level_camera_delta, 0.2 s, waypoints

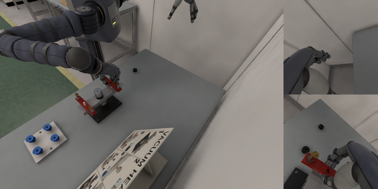R -135 456 433, 0 100 -1, 66 0 75, 19, tips 16 29 124, 23 63 125, 7 63 125, -10 42 56, -22 41 51. L 209 274 717, 0 100 0, -97 0 23, 96, tips 15 12 123, 21 -106 124, 4 -106 125, -13 -107 122, -28 -104 102. Base. Camera 587, 2 78 62, 100 -3 0

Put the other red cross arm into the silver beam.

R500501500500500500485t502517495i499491497m499491497r500500500l500500500 L500500500
